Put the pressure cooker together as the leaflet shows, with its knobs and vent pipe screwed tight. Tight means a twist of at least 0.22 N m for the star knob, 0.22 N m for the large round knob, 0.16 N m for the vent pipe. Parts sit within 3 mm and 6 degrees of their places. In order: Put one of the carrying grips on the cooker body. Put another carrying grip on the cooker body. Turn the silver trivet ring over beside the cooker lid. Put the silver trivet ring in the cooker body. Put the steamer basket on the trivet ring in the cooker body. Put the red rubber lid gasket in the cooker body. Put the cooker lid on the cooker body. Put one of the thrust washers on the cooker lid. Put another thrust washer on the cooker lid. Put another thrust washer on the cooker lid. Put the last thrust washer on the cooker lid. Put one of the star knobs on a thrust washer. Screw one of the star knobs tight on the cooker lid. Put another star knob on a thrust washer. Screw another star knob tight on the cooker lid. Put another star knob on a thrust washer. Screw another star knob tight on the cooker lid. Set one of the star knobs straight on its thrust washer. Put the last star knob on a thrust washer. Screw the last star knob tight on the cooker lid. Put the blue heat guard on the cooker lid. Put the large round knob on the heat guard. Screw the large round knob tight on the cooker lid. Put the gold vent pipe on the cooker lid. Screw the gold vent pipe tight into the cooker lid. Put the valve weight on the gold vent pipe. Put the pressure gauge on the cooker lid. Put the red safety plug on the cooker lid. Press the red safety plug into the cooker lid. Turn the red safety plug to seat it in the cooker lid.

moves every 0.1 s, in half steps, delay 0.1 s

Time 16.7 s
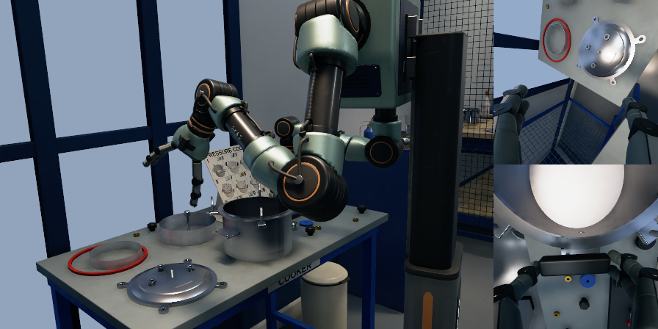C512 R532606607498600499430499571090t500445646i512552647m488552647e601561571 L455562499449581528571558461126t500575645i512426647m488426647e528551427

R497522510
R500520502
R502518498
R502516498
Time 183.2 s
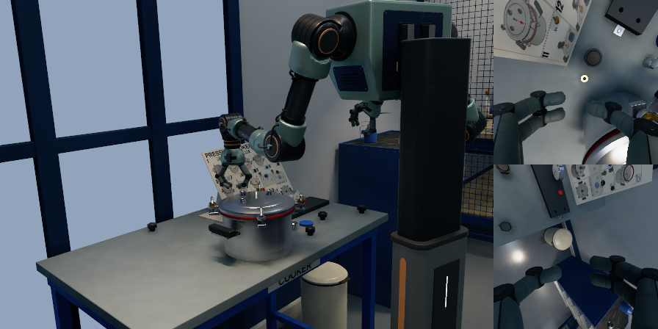C512 R609562686468581549458441570034t500474629i512525631m488525631e681553614 L485605634500600500594500467025t500522630i512479631m488479631e526554567

L516584479502466500500
L514576451502472500500
L513558443502480500500
L510542457502488500500
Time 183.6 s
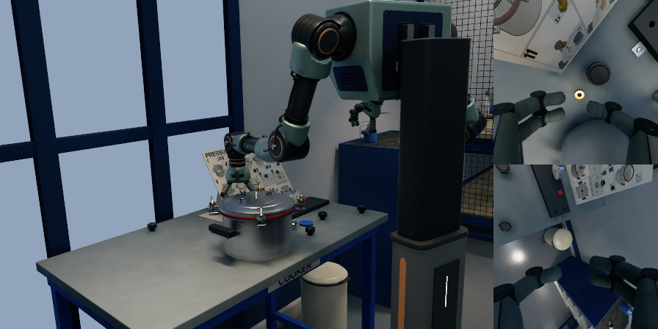C512 R609562686468581549458441570034t500474629i512525631m488525631e681553614 L489622634500600499600500493025t500522630i512479631m488479631e529555566

L506532476502494500500
L503522490
L500510496
hold
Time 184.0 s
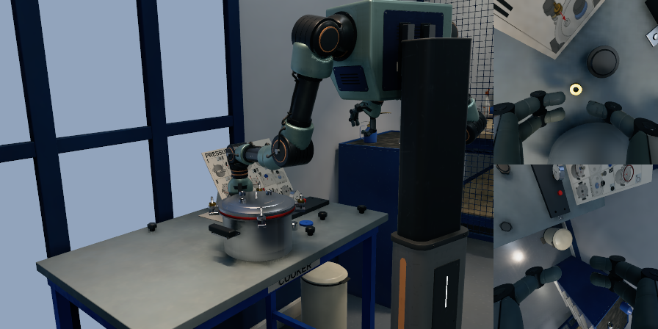C512 R609562686468581549458441570034t500474629i512525631m488525631e681553614 L490629628500600501600500499025t500522630i512479631m488479631e531557560

hold
hold
hold
L504514500
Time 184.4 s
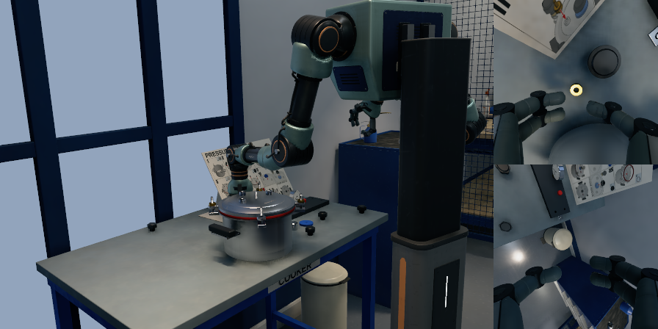C512 R609562686468581549458441570034t500474629i512525631m488525631e681553614 L490630628500600501600500498025t500522630i512479631m488479631e531557560

L504532504
L504544504
L502546502
L502540500
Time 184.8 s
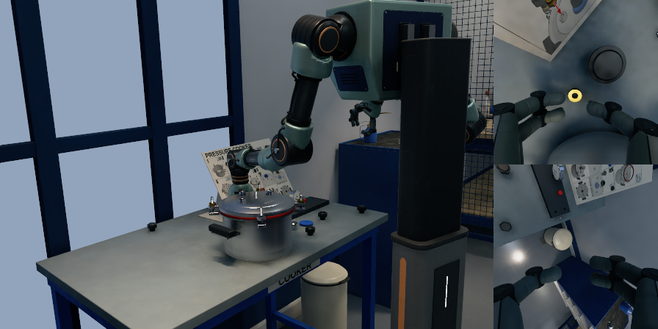C512 R609562686468581549458441570034t500474629i512525631m488525631e681553614 L491635629500600500600500498025t500522630i512479631m488479631e530556562

L500526498
L500510498
hold
hold
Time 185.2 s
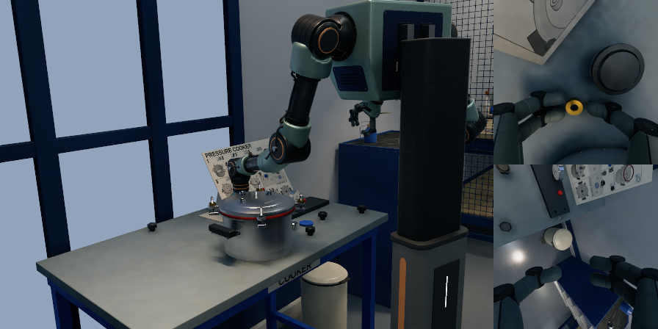C512 R609562686468581549458441570034t500474629i512525631m488525631e681553614 L491642629500600500600500498025t500522630i512479631m488480631e530556564

hold
Lt500493500i500505500m500505500
hold
Li500505500m500506500
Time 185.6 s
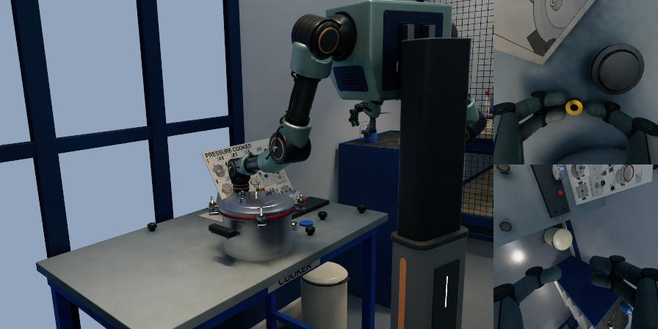C512 R609562686468581549458441570034t500474629i512525631m488525631e681553614 L491642629500600501600500498020t500519630i512482631m488482631e530556564

L500500498t500497500i500505500m500506500
Lt500502499i500505500m500500499
Li500502500
Lt500499498i500501499m500503498
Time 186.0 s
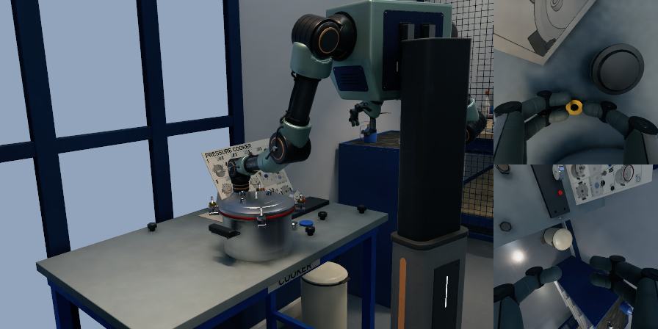C512 R609562686468581549458441570034t500474629i512525631m488525631e681553614 L491642629500600501600501498015t500517630i512487631m488484631e530556564

Lt500496498i500501499m500505499
Lt500497499i500500499m500503499
hold
Lt500497499i500501499m500503499
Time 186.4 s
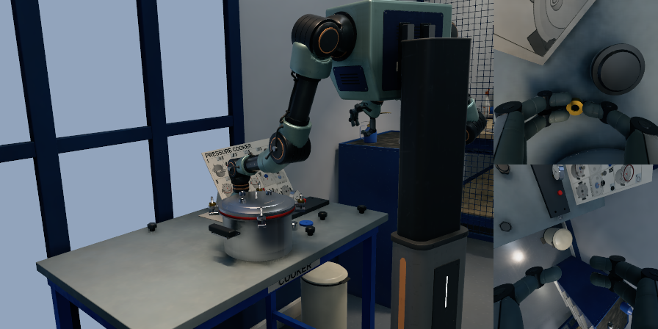C512 R609562686468581549458441570034t500474629i512525631m488525631e681553614 L491642629500600501600500498014t500517629i512487630m488485631e530556564

hold
Lm500504499
Lt500497499
Li500502500m500505498
L500492496t500496499
L502480496
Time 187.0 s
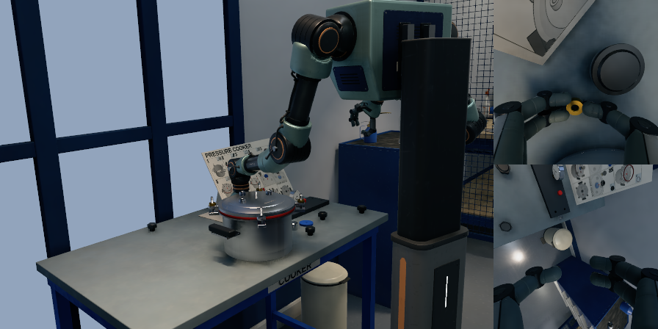C512 R609562686468581549458441570034t500474629i512525631m488525631e681553614 L491642629500600501600500498014t500516629i512487630m488485631e530556564

L500462498i500502499
L500442500
L500420498m500506497
L498400498t500496498i500503498
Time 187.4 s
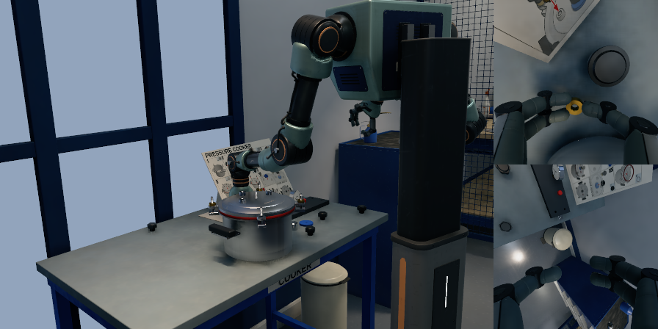C512 R609562686468581549458441570034t500474629i512525631m488525631e681553614 L491635629499600501600501498013t500516629i512487631m488485631e531557562

L499390494
L499384488
L502390474
L506398456498502500500
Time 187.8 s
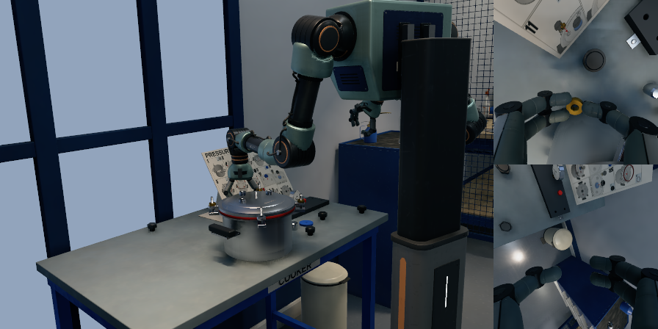C512 R609562686468581549458441570034t500474629i512525631m488525631e681553614 L491613628499600501600501498013t500516629i512487630m488485631e532558559

L510414435502502500500
L508426412506500499500
L511444399506500499500
L512456389
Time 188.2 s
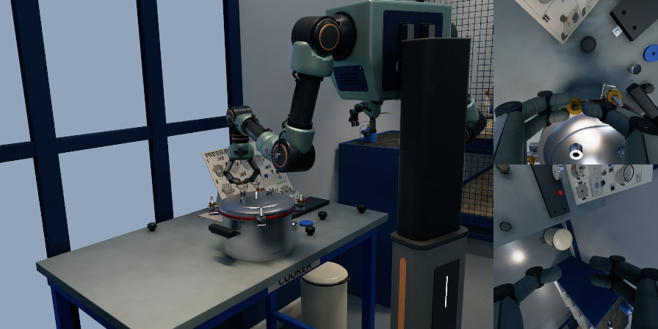C512 R609562686468581549458441570034t500474629i512525631m488525631e681553614 L492594616499600504600501498013t500516629i512487630m488485631e529559547

L516464387498500498500
L514470393492500497500
L513474403492500499500m500507496
L509480420494500499500
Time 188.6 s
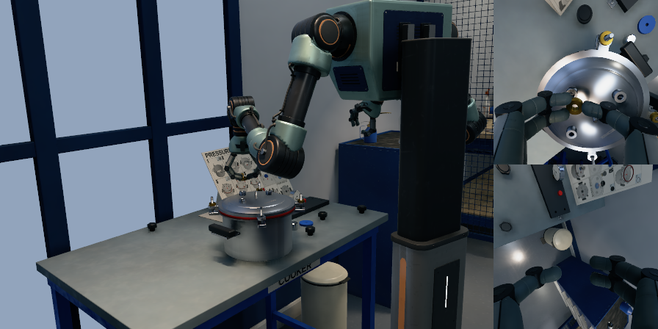C512 R609562686468581549458441569034t500474629i512525631m488525631e681553614 L495586593499600503600501497013t500516629i512487630m488485631e518554519

L508482434
L507484448
L505488464500500498500t500497499i500502499m500506496
L504494482
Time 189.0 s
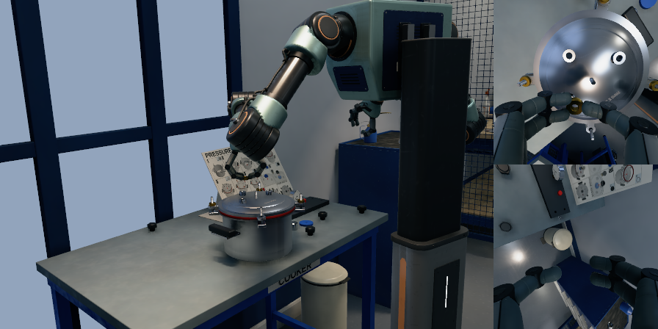C512 R609562686468581549458441569034t500474629i512525631m488525631e681553614 L497582578498600500600502497013t500516629i512487630m488485631e501534499

hold
hold
L502498498
hold
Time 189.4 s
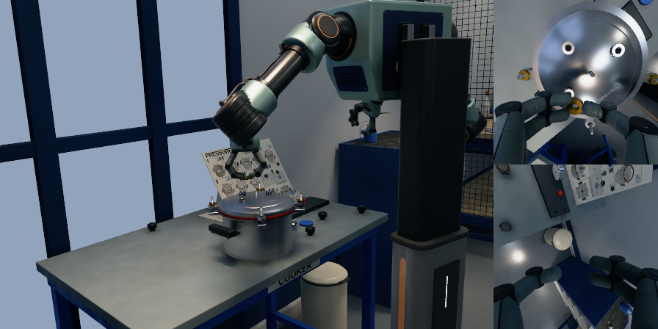C512 R609562686468581549458441570034t500474629i512525631m488525631e681553614 L497581576499600501600501497013t500516630i512487630m488485631e496527496

B499499505
B495495519
B491491538
B487487553
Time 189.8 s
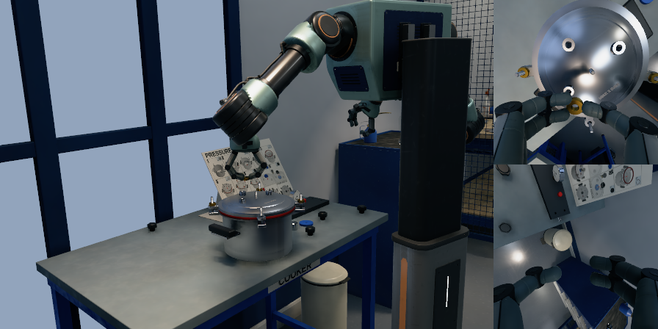C512 R607562686467581548457442569034t500474629i512525631m488525631e681553616 L497582574499600500600501499013t500516630i512487630m488485631e498526494

B485485560
B484484563
B487487557
B490490544
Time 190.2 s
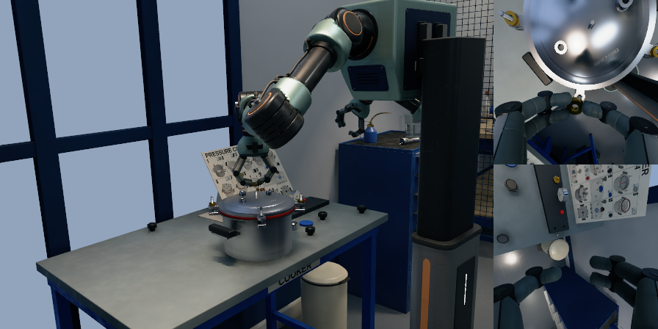C512 R594562682459581542446441560034t500474629i512525631m488525631e678553626 L504581553499600501599501516013t500516630i512487630m488485631e518526474

B494494526
hold
hold
hold
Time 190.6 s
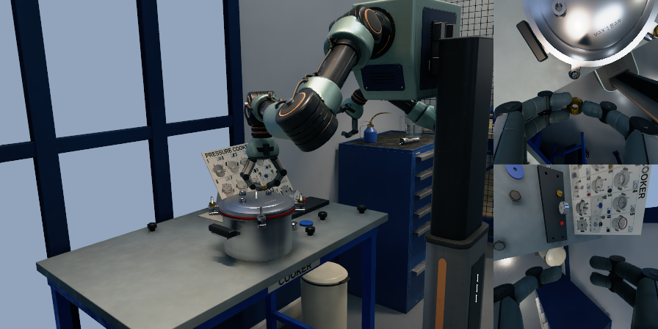C512 R587562680456581539441441555034t500474629i512525631m488525631e675553631 L509581543499600500597501525013t500516630i512487630m488485631e529526466

hold
L504498498
hold
hold
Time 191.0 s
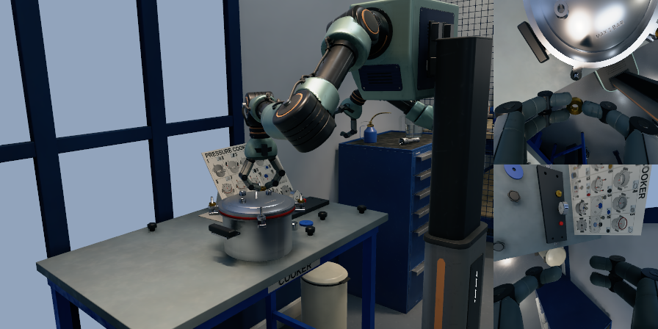C512 R587562680456581539441441556034t500474629i512525631m488525631e675553631 L508582544499600500597501524013t500516630i512487630m488485631e529527467

Li500501500m500507496
hold
hold
L502512498
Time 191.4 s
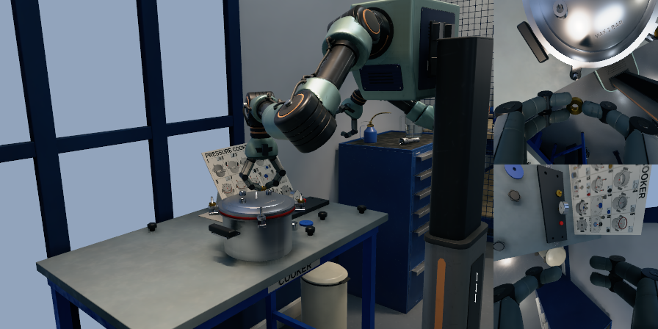C512 R587562680456581539441441556034t500474629i512525631m488525631e675553631 L508581544499600500597501524013t500516630i512487630m488485631e529527467

L502526498
L504538496
L504542496
L502536496m500507495
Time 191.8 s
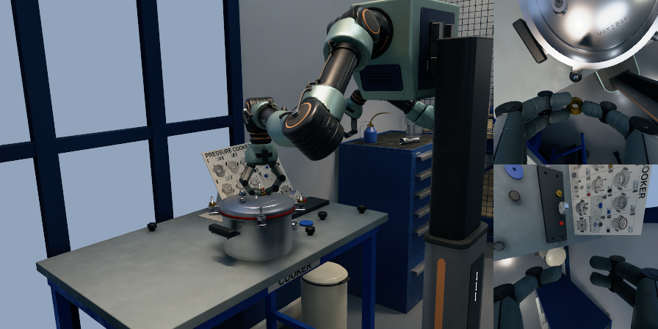C512 R587562680456581539441441556034t500474629i512525631m488525631e675553631 L508586544499600500597501524013t500516630i512487630m488485631e535532468

L500524498
L502512498
hold
hold
